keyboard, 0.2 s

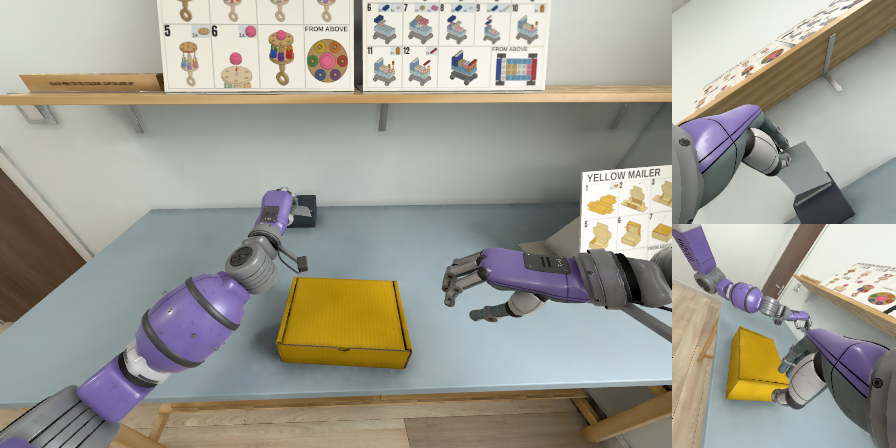R 199 305 207, -30 94 17, -81 -34 47, 26, tips 15 26 124, 21 67 125, 4 68 125, -13 68 122. L -113 300 492, 7 50 86, -4 86 -50, 0, tips 16 -44 122, 21 -55 125, 4 -57 124, -13 -53 120. Base. Head 0 36. Camera 477, 0 58 81, 100 0 0

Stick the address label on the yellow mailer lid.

B -44 7 -2.1
